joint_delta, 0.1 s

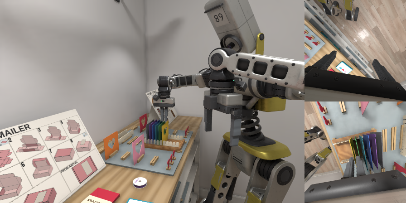R joints 66 72 -66 133 -95 95 5, 316 -264 164, 0 0 -100, 81 -59 0, 8. L joints 91 66 -74 131 -78 103 -114, 320 240 252, 0 0 -100, 0 100 0, 110. Torso joints 451. Base. Camera 639 680 441, -26 -95 -17, -96 27 -2

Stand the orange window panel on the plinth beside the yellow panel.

R510463503449497516482516 B500500500
